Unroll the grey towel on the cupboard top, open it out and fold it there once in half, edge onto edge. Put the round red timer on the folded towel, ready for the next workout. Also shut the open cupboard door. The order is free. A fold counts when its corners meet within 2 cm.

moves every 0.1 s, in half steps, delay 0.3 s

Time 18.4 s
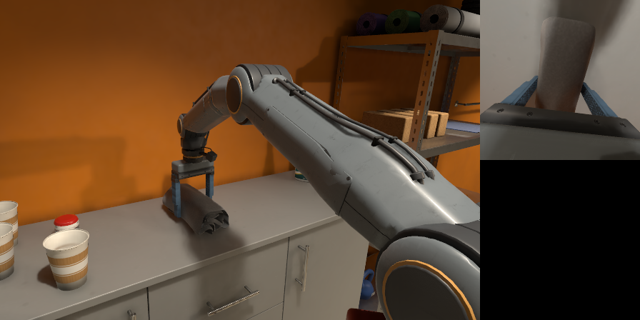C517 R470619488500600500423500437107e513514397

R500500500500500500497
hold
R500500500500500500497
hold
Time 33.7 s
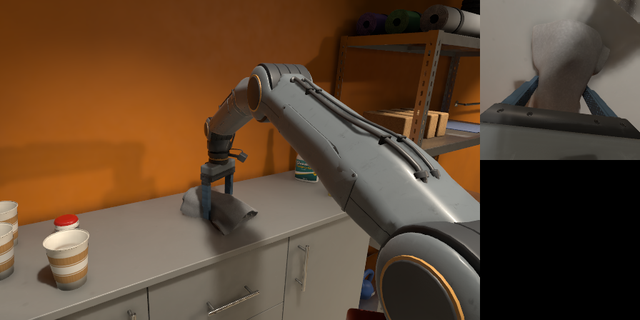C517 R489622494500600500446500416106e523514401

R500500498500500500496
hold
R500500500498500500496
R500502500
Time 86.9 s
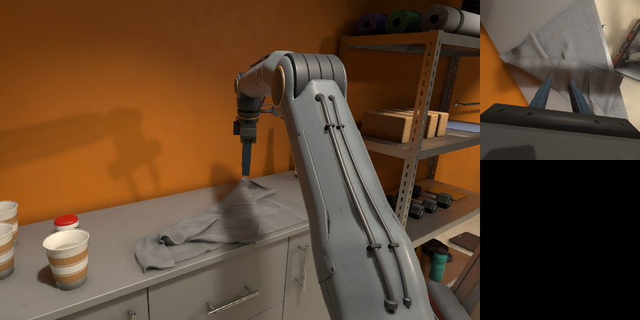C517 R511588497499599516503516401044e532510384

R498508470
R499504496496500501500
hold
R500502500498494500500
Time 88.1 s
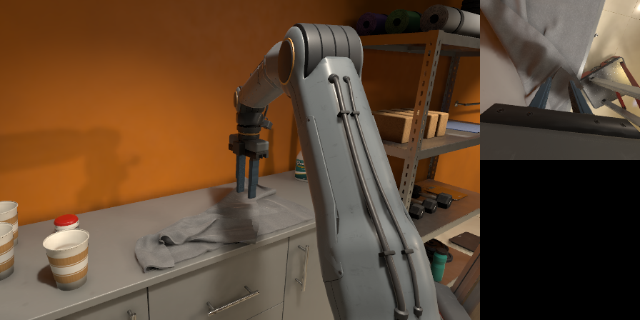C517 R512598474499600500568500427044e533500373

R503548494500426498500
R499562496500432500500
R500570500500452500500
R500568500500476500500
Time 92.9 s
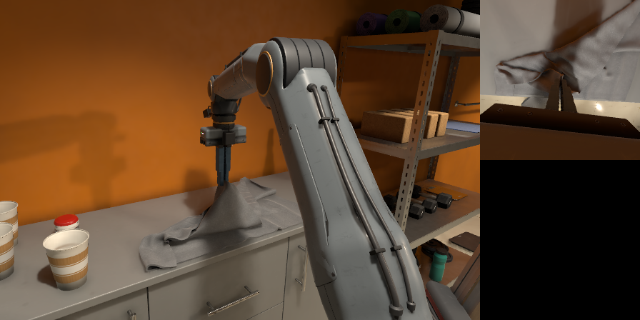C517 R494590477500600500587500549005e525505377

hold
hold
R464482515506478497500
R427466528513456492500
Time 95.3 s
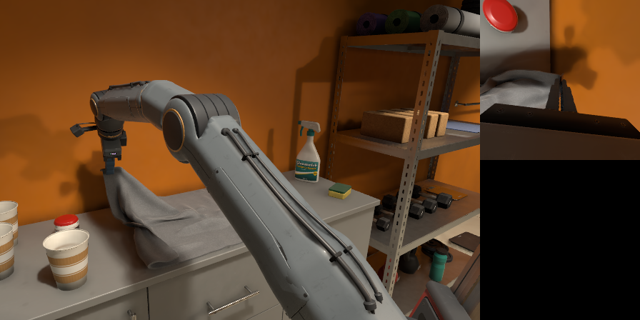C517 R400590493472582550462443572005e489526377

R440556472498486498500
R444556473496488499500
R461560483496490499500
R483560494495492497500
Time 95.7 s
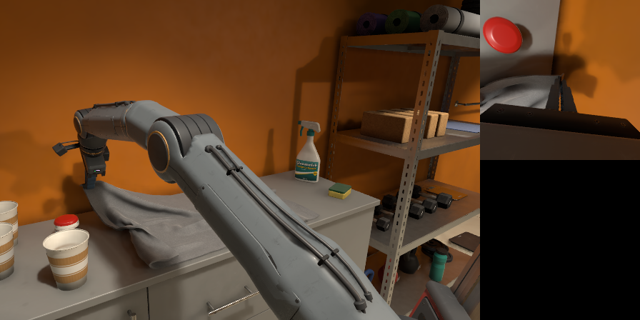C517 R385601488466582547452442567005e482535378

R501558504494496497500
R509554507493498495500
R509530507
R504510501
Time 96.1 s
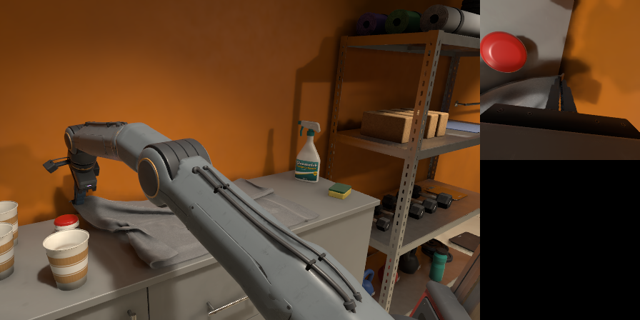C517 R379614485466584542447446565005e477547379

hold
hold
R500502500500502500519
R502502498
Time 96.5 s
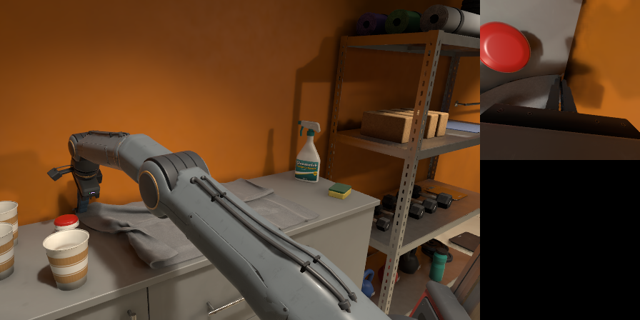C517 R380619486467586540446448566005e477553381

R502504498
R504494497500498500521
R511464490
R520426483500502500518
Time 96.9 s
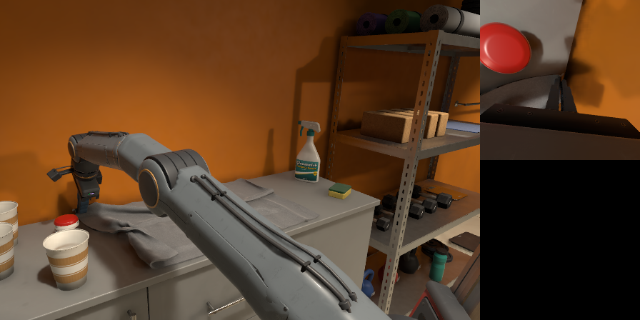C517 R380620485467586540446448567005e477552381

R539412473496512499500
R558420464489524495500
R581432457481538494500
R596450451477550493500
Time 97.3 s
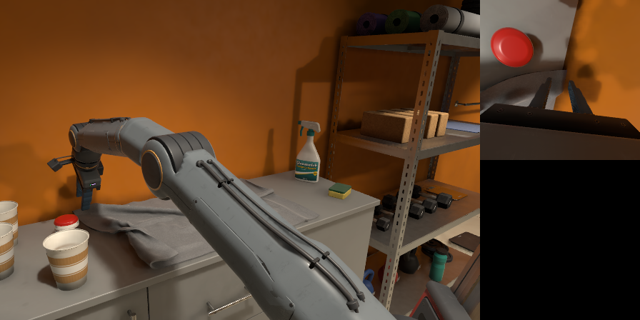C517 R383610483467586540447448567044e479543379

R606458447475556493500
R605460443473558494500
R603464444473558494500
R601470442475558493500
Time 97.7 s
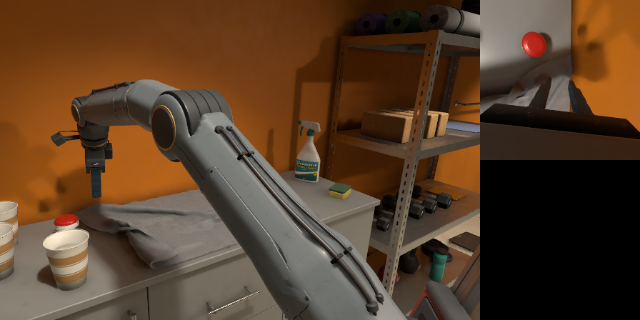C517 R401596473482591536469460586044e486525372

R601478440475560495500
R597490438478560499500
R594502435480562501500
R588512434482560502500
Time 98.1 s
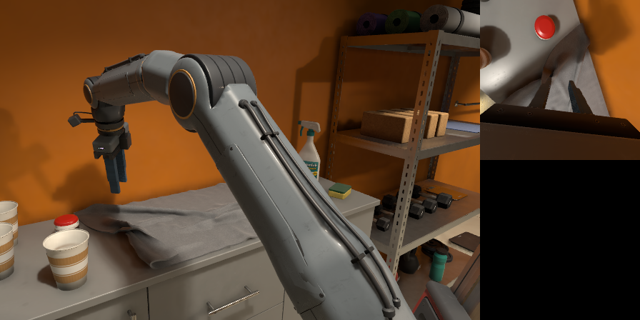C517 R423589462497597524508477597044e494512367

R588522436482560504500
R586524436485560506500
R584528436487562506500
R577526439487558506500
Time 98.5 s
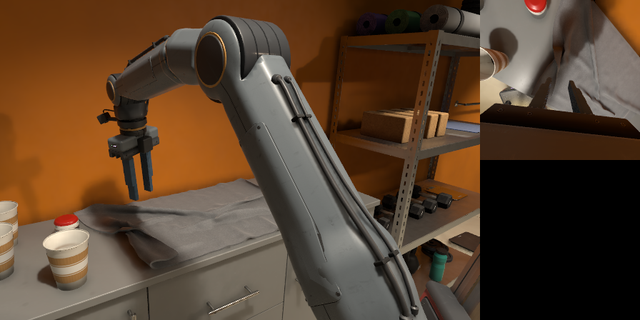C517 R443590448503599510550490586044e505500360

R549516461490536503500
hold
hold
R500500500500500500500
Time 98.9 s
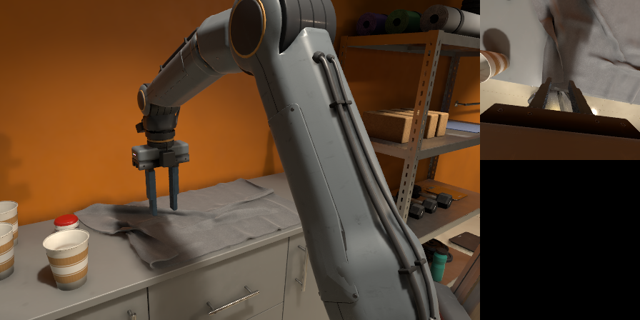C517 R460595435500600500582500558044e516491353

hold
hold
R504538499500490500500
R508576497500482500500
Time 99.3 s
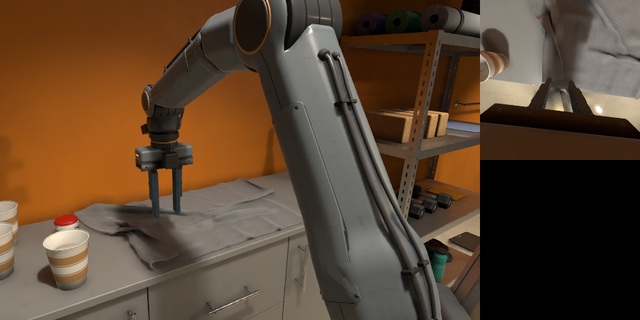C517 R460595434500600500583500556044e517490352

R507592495500480500500
R505582495500484500500
R504572497500490500500
R502560500
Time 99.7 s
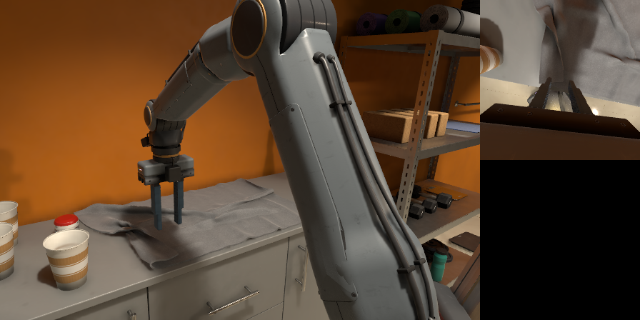C517 R462606434500600500578500563044e517491353

R500544500
R500530500
R500514498
hold
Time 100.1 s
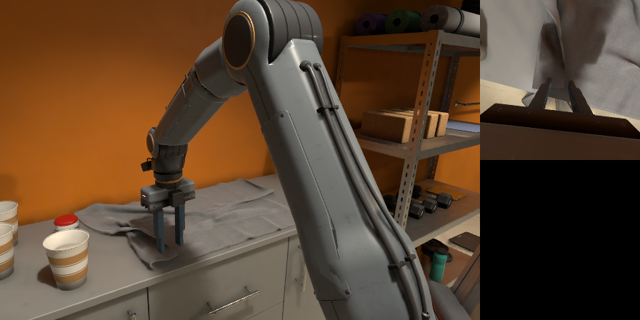C517 R462620433500600499574501567044e514495358

R500502500
R500502500500500500490
R500500500500500500490
R500500500500500500490
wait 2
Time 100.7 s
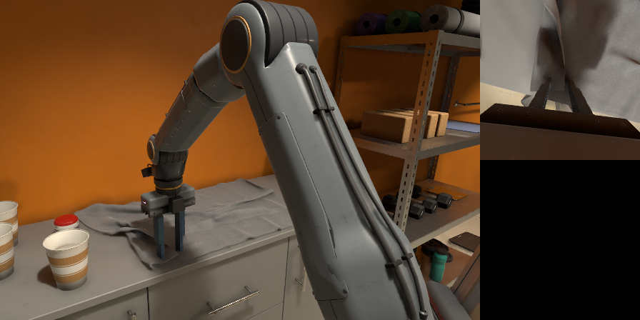C517 R462623433500600500574501567044e513496359

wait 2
R500502500500500500490
R500502500500500500490
R500500500500500498490
hold
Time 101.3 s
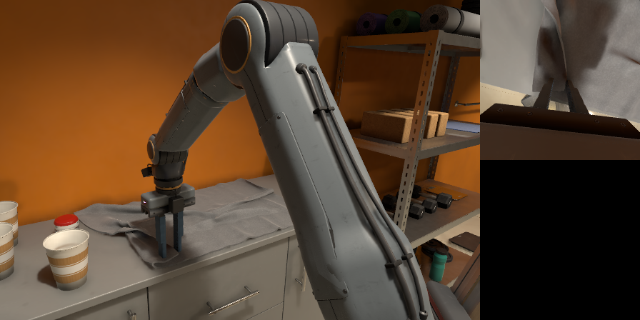C517 R462623433499600499574501567034e513496359

R500502500502500500497
hold
R500500500500500500500
hold
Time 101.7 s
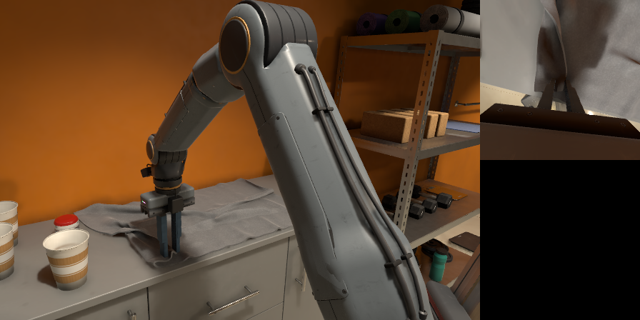C517 R462623433500600499574500567022e513496359

R500502500500500500490
R500502500500500500490
R500500500500500500493
R500500500500500500493
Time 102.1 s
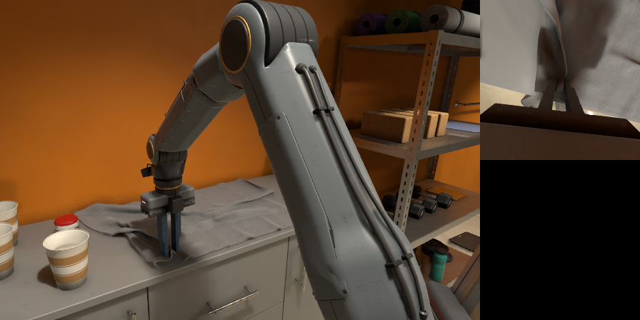C517 R462623433500600500574500567014e513496359

R500502500500500500493
hold
R500500500500500500495
R502500500500500500495
R502502500500500500495
R500502500
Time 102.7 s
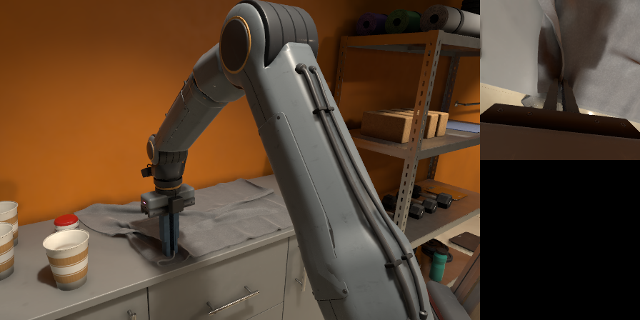C517 R462623433500600499574501567011e513496359

hold
hold
hold
hold
hold
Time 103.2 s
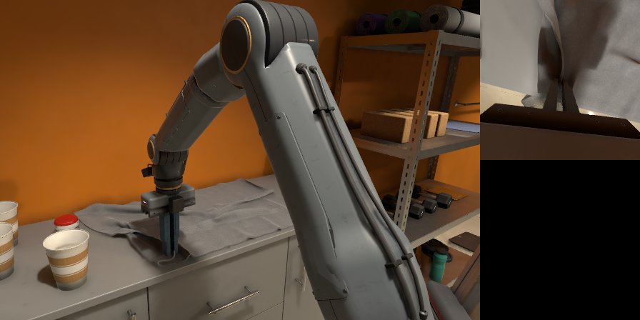C517 R462623433499600499574501567011e513496359

hold
R495470491496502503490
R487440480493504509500
R478432469488506516500
R468442460482508519500
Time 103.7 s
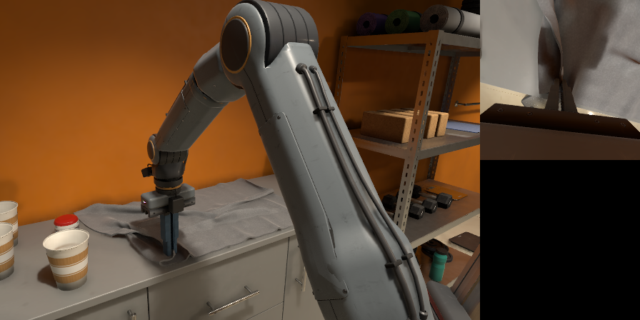C517 R462623433499600499574501567005e513496359

R459458453479510523500
R455476448479510527500
R452496446479508527500
R450510446479506527500
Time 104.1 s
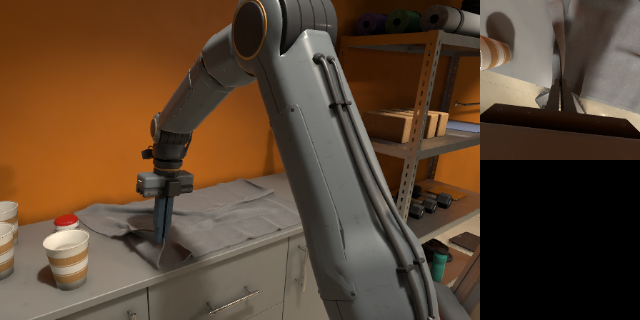C517 R456609426488599490576516563005e517492354

R451526452481506525500
R456534456483506523500
R460538461487504520500
R465538466490502515500
